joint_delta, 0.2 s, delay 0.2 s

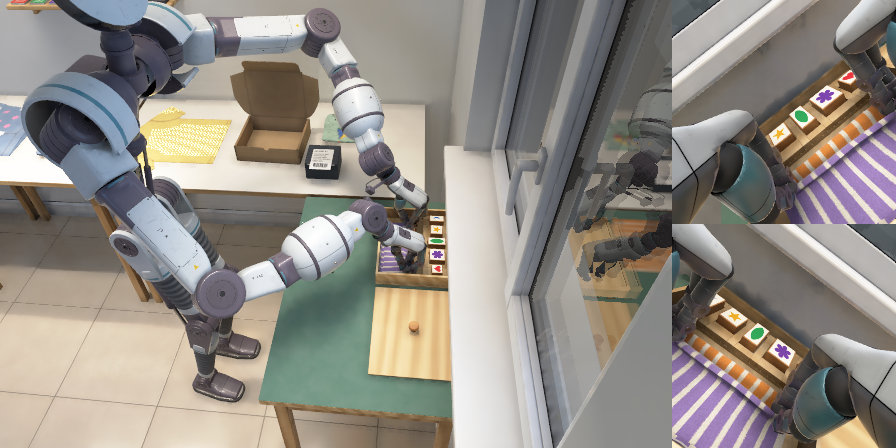R joints 51 20 -61 84 19 -65 46, 740 26 40, 1 -1 -100, 98 19 1, 0, tips 19 45 154, 30 60 154, 4 58 153. L joints 87 43 -117 93 32 -43 85, 725 208 39, 1 1 -100, -100 3 -1, 0, tips 22 -47 151, 30 -55 152, 7 -58 153. Torso joints 563. Camera 837 -1026 1270, -20 68 -71, 97 23 -5

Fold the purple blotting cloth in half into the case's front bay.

R504494501484503508494501t507539482i498478489m503491495 L498493502484508507492500t503475490i498516492m500508496
